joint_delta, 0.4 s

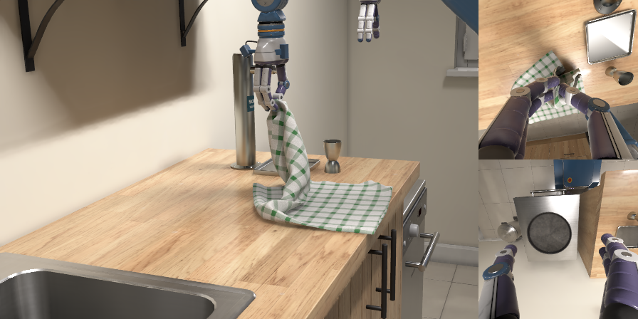R joints 164 1 84 -1 -79 -90, 531 -234 1225, 0 0 -100, 0 100 0, 126, tips 0 -75 146, 12 74 147, -12 74 147. L joints 143 13 70 -11 -72 69, 617 330 1110, -1 0 -100, -28 -96 0, 0, tips 0 7 144, 12 -6 147, -12 -10 146. Torso joints 729. Camera 76 1709 1340, 40 -88 -23, -91 -41 -4

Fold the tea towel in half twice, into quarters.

R502500502500500500500 L413486375526463481500t500491496i500510496m500507497
